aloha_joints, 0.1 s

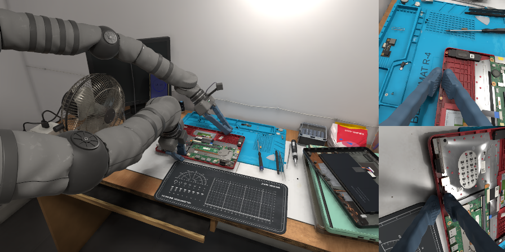R joints 62 -20 -86 43 -139 63 -99, 563 292 21, 25 38 -89, 48 75 46, 7. L joints 79 32 -145 33 -144 -40 97, 774 404 31, 61 -38 -70, -53 -85 -1, 1. Camera 441 -439 568, 18 85 -50, 98 -20 1
[1.386, 0.553, -2.526, 0.570, -2.515, -0.695, 1.695, 0.00, 1.084, -0.355, -1.493, 0.742, -2.429, 1.091, -1.720, 0.06]

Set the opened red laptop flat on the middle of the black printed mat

[1.363, 0.541, -2.522, 0.539, -2.512, -0.699, 1.695, 0.00, 1.079, -0.363, -1.491, 0.721, -2.424, 1.081, -1.729, 0.00]
